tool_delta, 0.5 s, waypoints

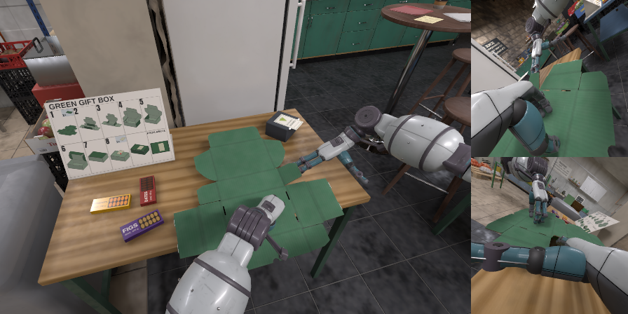R 326 697 656, -10 100 -1, -98 -10 -18, 119, tips 147 -11 66, 38 175 121, 6 189 126. L 93 702 443, -5 97 25, -54 18 -82, 54, tips 21 -21 153, 30 -97 155, 6 -95 154. Base. Camera 1505, -1 68 73, 100 1 0

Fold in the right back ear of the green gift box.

R502557484514500500500t507512473i500502499m501504495 L496501512482519500509t499507501i499501499m500496501 B500500500
